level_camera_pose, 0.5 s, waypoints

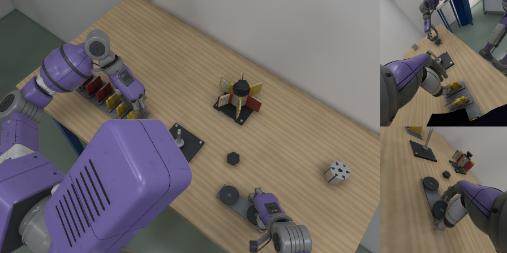R 225 975 238, 0 100 2, -13 -2 99, 73, tips 15 3 125, 24 91 126, 6 91 125, -10 40 66. L -152 907 556, 0 100 0, -80 0 60, 22, tips 15 -28 124, 24 -66 125, 6 -65 125, -10 -40 66. Base. Camera 1852, 3 88 47, 100 -3 0
R556744310500600502487498599073t500500500i500500500m500500500r500500500 L462727389500600500420500560022t500500500i500500500m500500500r500500500 B500500500

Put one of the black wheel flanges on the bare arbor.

R556744310499600502486498599039t500511500i500489500m501488500 Lr500501499
